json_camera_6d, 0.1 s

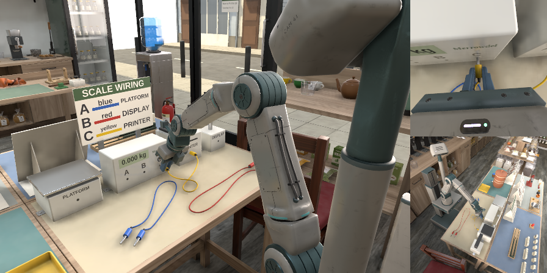R -147 112 1092, -36 67 65, 70 -27 66, 14. Base. Camera 568, 0 -93 -38
{"arm": {"position": [-0.147, 0.112, 1.092], "rotation": [-0.621, -0.693, 0.365, 0.696, -0.275, 0.663], "gripper": 0.014}, "base": [0.000, 0.000, 0.000]}

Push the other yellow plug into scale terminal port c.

{"arm": {"position": [-0.158, 0.109, 1.102], "rotation": [-0.621, -0.695, 0.362, 0.695, -0.275, 0.664], "gripper": 0.000}, "base": [0.000, 0.000, 0.000]}
